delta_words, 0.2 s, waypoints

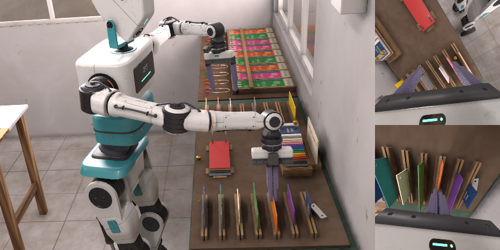R 213 953 1291, -1 96 -26, 100 0 -5, 2. L 103 848 1971, 10 98 -17, -87 16 46, 100. Base. Camera 1039, -3 46 89, 100 7 0

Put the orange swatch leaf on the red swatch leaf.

R up 25 tipaway 0 close 2 L right 0 B500500500
